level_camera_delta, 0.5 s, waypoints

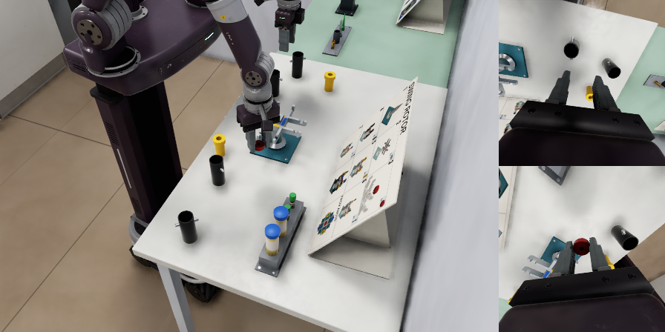R 1 786 822, 0 100 -1, -92 -1 -39, 30. L 96 738 1219, 0 100 0, 40 0 92, 44. Base. Camera 920, -2 73 69, 100 3 0

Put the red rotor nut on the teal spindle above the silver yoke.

R542468589500428500470 L500500500500500500500 B500500500
